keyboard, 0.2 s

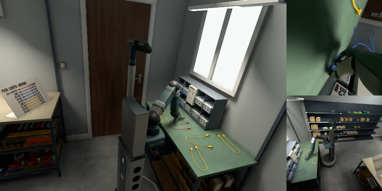R 524 905 1490, 86 47 18, -29 16 94, 2, tips 16 34 124, 16 57 125, 7 46 63. Base. Camera 918, 4 41 91, 100 -10 0

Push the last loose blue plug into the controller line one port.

> x2
